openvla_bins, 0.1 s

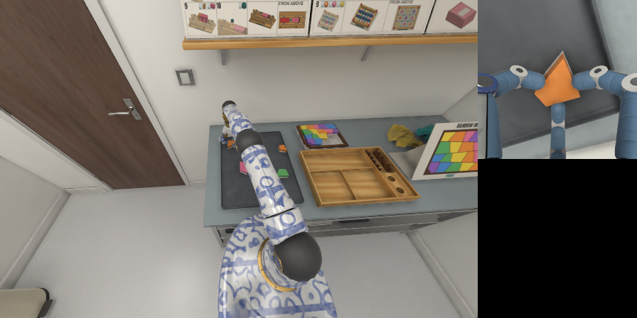R -47 -97 984, 0 61 79, -59 -64 49, 36, tips 0 -24 133, 22 13 132, -23 15 133. Base. Camera 745, 0 -61 -79

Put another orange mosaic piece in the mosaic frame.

128 125 124 128 128 128 37 128 128 128 128 128 128 128 128 128 128 128 128
